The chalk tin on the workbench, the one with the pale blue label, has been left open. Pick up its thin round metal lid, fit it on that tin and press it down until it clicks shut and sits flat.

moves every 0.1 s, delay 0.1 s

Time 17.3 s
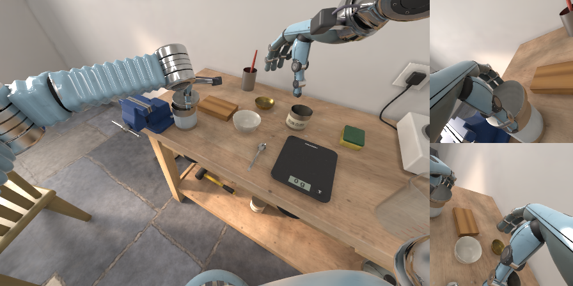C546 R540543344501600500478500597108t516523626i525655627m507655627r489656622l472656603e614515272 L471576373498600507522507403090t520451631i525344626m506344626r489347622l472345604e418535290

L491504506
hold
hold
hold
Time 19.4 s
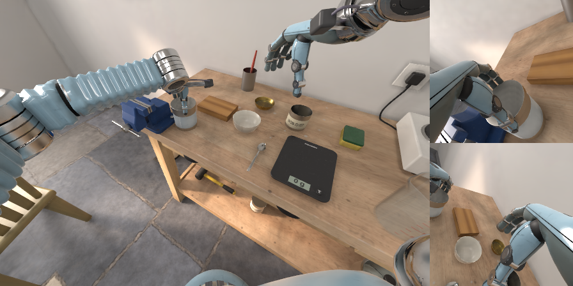C546 R540544344501600501478500597108t516523626i525655627m507655627r489656622l472656603e614515272 L468585376501600496522496402090t520451631i525344626m506344626r489347622l472345604e418539291

L499518499e501504500
L499519499497500500500
hold
hold
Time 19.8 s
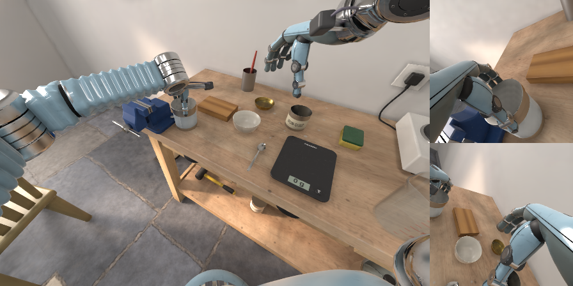C546 R540544344501600501478499597108t516523626i525655627m507655627r489656622l472656603e614515273 L468587377501600497521496402090t520451631i525344625m506344626r489347622l472345604e419539291

hold
L499508499498500500500
L499501498499500500500
L499497499
L500494499
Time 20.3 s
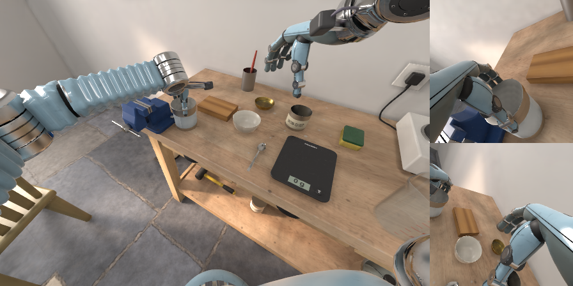C546 R540544344501600500478500597108t516523626i525655627m507655627r489656622l472656603e614515272 L468587376501600497521497402090t520451631i525344625m506344626r489347622l472345604e418539291

L500494499
hold
R500500500
hold
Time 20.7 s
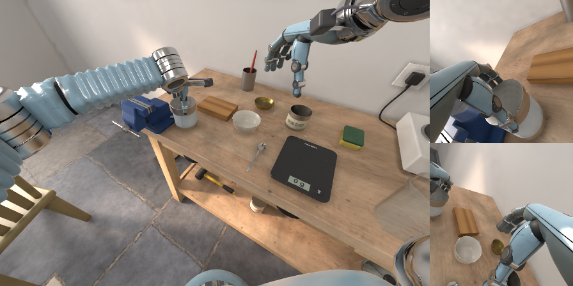C546 R540544344501600500478500597108t516523626i525655627m507655627r489656622l472656603e614515272 L468585376501600496522496402090t520451631i525344625m506344626r489347622l472345604e418538291

L500499499
hold
L500502500
L500508500
L500509500
hold
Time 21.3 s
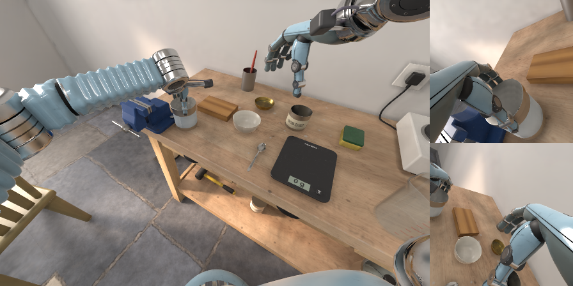C546 R540544344501600500478500597108t516523626i525655627m507655627r489656622l472656603e614515272 L468586376501600496521496402090t520451631i525344625m506344626r489347622l472345604e418539291

hold
hold
L499504499t498508500i501487494m500490498r499493498
Lt497511499m499487496
Lt497513499i501487494m499487495r499493498
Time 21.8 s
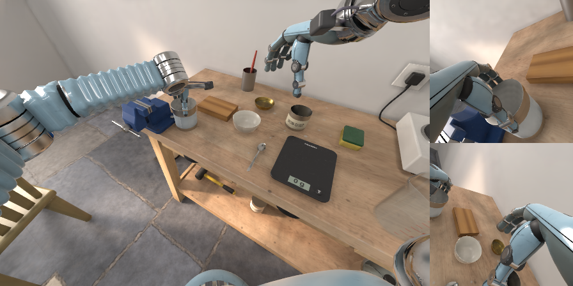C546 R540544344501600500478500597108t516523626i525655627m507655627r489656622l472656603e614515272 L468587376501600497521496402093t520452631i526342625m506342626r488345622l472345604e418539291

Lt498515498i500493497m500492498r500495499
Lt499513497i500499500m501498501r500496499
Lt499511498i499502502m501500503r500496500
L500500500t499507498m501500502r500498500
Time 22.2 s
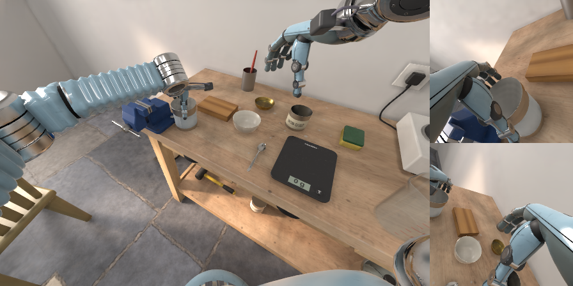C546 R540544344501600500478500597108t516523626i525655627m507655627r489656622l472656603e614515272 L468588376501600496521496402108t516470629i526329619m505329623r488336620l472345604e418540290

hold
Lt500504499m500499501
Lt499506498
hold
Lt500504498
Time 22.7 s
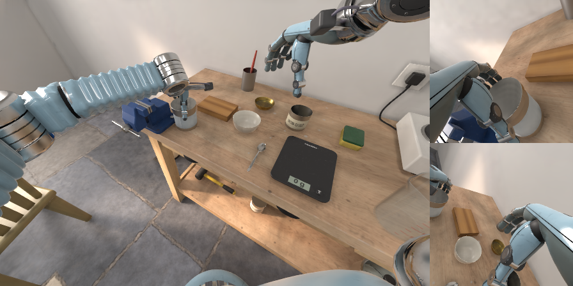C546 R540544344501600500478500597108t516523626i525655627m507655627r489656622l472656603e614515272 L468588376501600496521496402108t516477627i526331621m506328625r488334620l472345604e418540290

L500498500t500502499
L500487499t500501500
L500475498t500502500
L501464494t500502499
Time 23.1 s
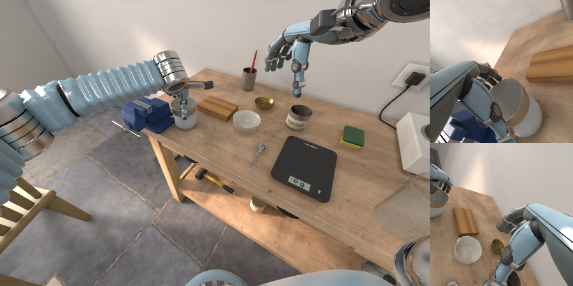C546 R540544344501600500478500597108t516523626i525655627m507655627r489656622l472656603e614515272 L468584376501600496522496402108t515479626i526331621m506328625r488334620l472345604e418537290

L502457487t500504499e496475499
L504459478e493474496
L505464470t500502499
L506470467t499504499
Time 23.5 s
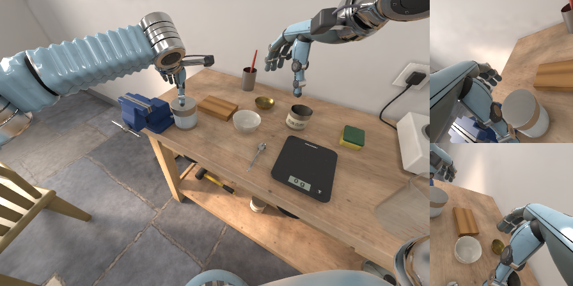C546 R540544344501600500478500597108t516523626i525655627m507655627r489656622l472656603e614515272 L470566368501600496522496402108t516476627i526331621m506328625r488334620l472345604e415527289

L507477468t499504499
L506482474t499503499
L504486480t500504499
L502492489
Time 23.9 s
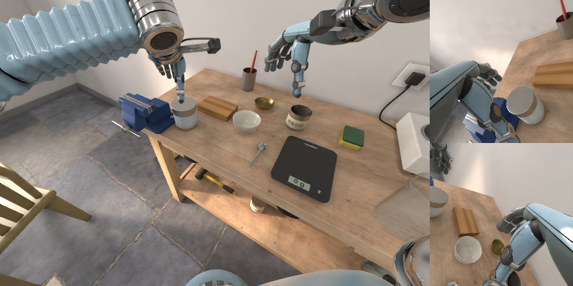C546 R540544344500600500478500597108t516523626i525655627m507655627r489656622l472656603e614515272 L472557357501600497522497402108t516475628i526331621m506328625r488334620l472345604e413523287

Lt500504499
Lt499504499
L500500499500500500500
L500500499t499504499
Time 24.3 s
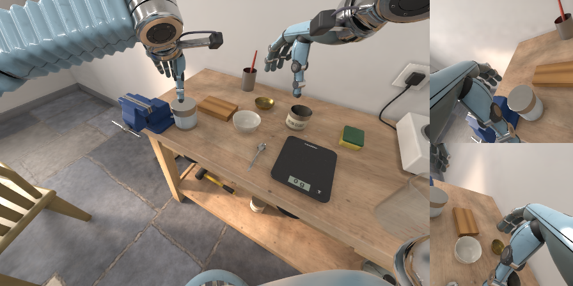C546 R540544344501600500478500597108t516523626i525655627m507655627r489656622l472656603e614515272 L473555354501600496522496402108t516474628i526331621m506328625r488334620l472345604e413522287

hold
Lt500504499
hold
hold
